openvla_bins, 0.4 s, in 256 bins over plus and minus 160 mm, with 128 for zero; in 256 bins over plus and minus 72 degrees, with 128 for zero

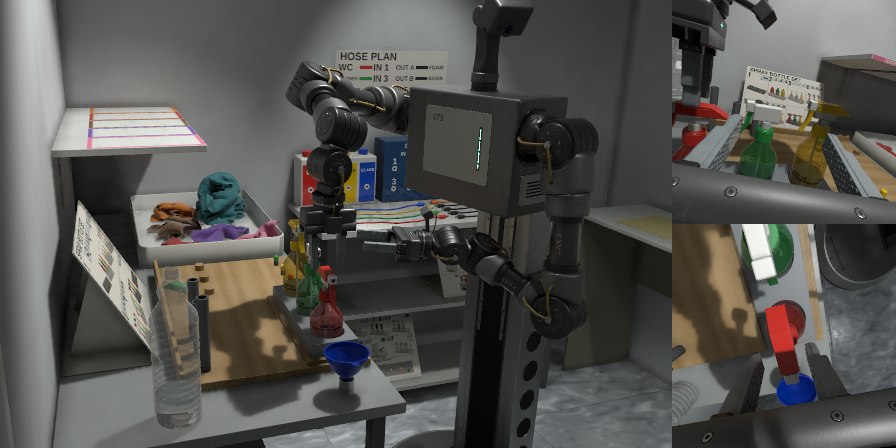R -19 82 1394, -3 96 28, 94 -7 32, 45. L 68 37 1537, -99 -7 -15, -13 -29 95, 86. Base. Camera 695, 2 -96 -29

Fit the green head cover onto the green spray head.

100 110 132 131 122 128 86 128 128 128 128 128 128 199 128 128 128
